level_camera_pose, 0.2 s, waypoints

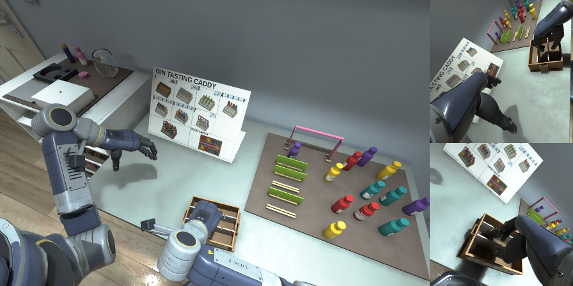R -36 631 202, 2 100 6, 36 -7 93, 21, tips 15 28 125, 24 65 126, 7 64 126, -10 40 66, -22 39 59. L -249 528 352, 0 100 0, -92 0 -39, 96, tips 15 12 123, 21 -106 124, 4 -106 125, -13 -107 122, -28 -104 102. Base. Camera 710, 0 78 63, 100 0 0
R491658300502600506536493593021t500500500i500500500m500500500r500500500l500500500 L438632338500600500408500461096t500500500i500500500m500500500r500500500l500500500 B500500500

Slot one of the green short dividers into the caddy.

R494652301502600506536493593021r500500499l500500499
